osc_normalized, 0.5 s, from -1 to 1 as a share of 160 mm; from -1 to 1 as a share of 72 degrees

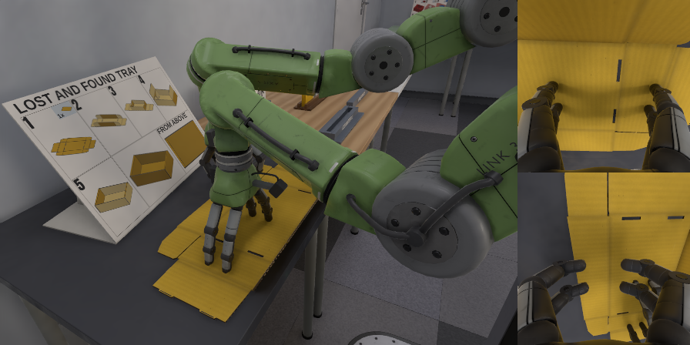R 496 -41 800, -14 0 -99, -99 3 14, 44, tips 19 -30 131, 18 30 130, -18 30 131, -18 -30 131. L 409 91 774, 0 0 -100, 2 100 0, 126, tips 18 75 147, 18 -74 147, -18 -74 147, -18 74 147. Base. Camera 146 481 1169, 43 -76 -49, -88 -46 -5

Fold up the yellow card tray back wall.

[0.167, -0.043, -0.072, 0.000, -0.003, 0.126, 0.30, 0.000, 0.000, 0.000, 0.000, 0.000, 0.000, 0.000, 0.000, 0.000, 0.000, 0.000, 0.000, 0.000, 0.000, 0.000, 0.000, 0.000, 0.000, -0.87, 0.000, 0.000, 0.000, 0.000, 0.001, -0.008, 0.000, 0.000, 0.000, 0.000, 0.000, 0.000, 0.000, 0.000, 0.000]
